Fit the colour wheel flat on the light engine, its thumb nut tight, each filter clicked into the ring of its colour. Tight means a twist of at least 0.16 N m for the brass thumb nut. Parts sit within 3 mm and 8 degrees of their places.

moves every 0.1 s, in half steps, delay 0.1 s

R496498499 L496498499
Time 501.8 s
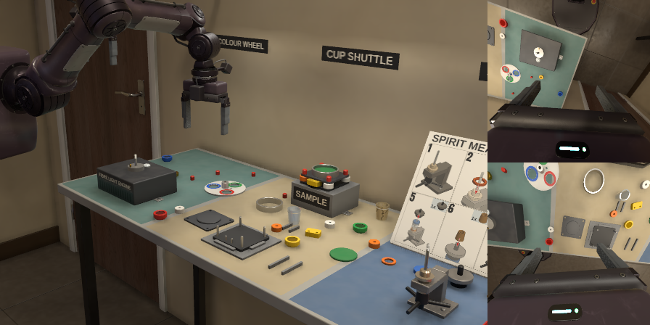C518 R478593606500600500585500447110e429513549 L390560685500600500415500553110e308492655

B501497496
B504491485
B508482471
B512472458
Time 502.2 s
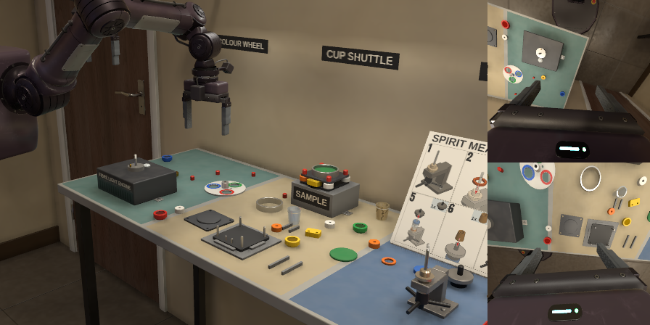C518 R481592599500600500582499443110e431513544 L397560682500600500418500557110e315492655

L509502494 B514464446
B516458437
B517455431
L494496495 B518453428
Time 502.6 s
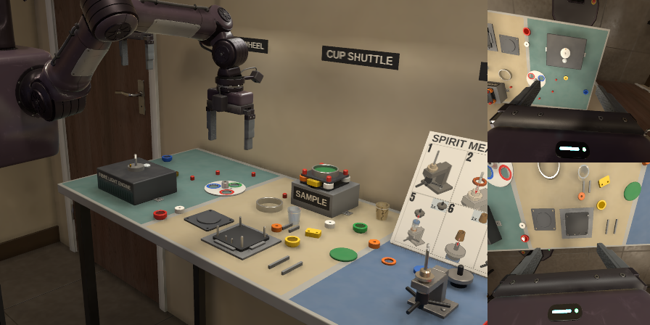C518 R499594566500600500570500429110e438514521 L432561662499600500430500571110e345492652

B517453428
R493496500 B517455431
B515460437
B513465446
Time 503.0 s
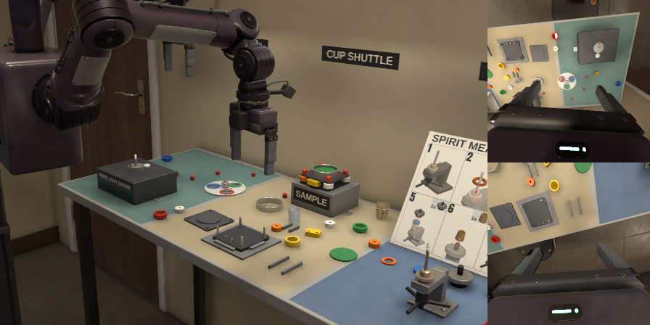C518 R509594524500600500554500416110e440513494 L464560632499600500446500584110e376492641

B511473458
B508481471
B504491485
hold
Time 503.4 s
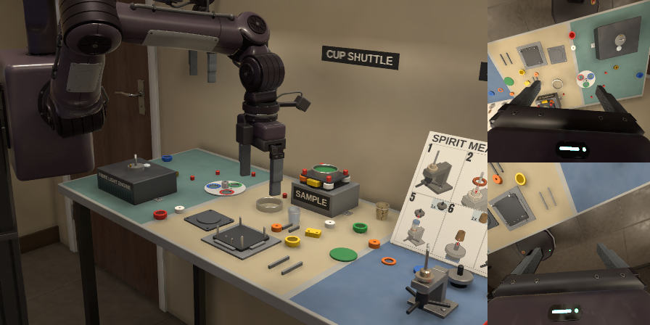C518 R511594505500600500546500411110e439513481 L476561617499600500455499589110e389492635

hold
hold
hold
hold
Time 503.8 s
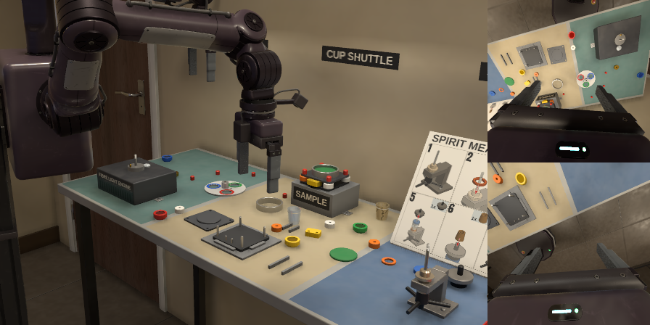C518 R510593506500600500546500411110e439513482 L475560619500600500454500589110e389492635

hold
hold
hold
hold
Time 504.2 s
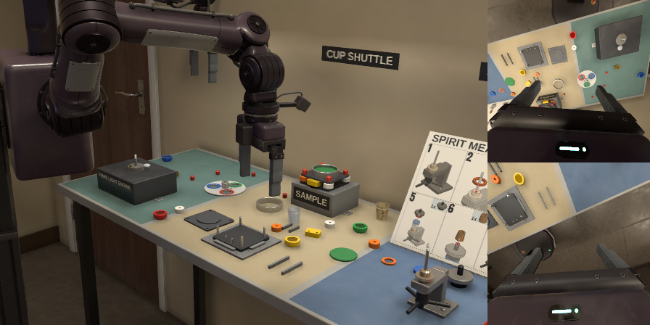C518 R510593506500600500546500411110e439513482 L475560618500600500454500589110e389492635

L496500502500500500460
L500512507500494500460
L502526514500486500460
L504544528500478500500
